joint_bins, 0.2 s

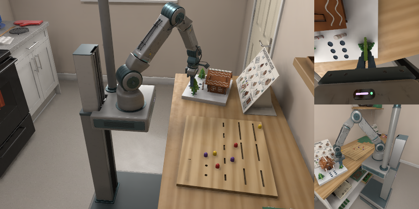R joints -31 36 18 113 -20 34 76, 387 335 95, 0 0 -100, -23 -97 0, 6. Torso joints 602. Base. Camera 359 -1272 984, -10 83 -55, 99 11 -1

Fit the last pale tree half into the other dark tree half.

128 129 128 127 128 128 128 9 128 128 128 128
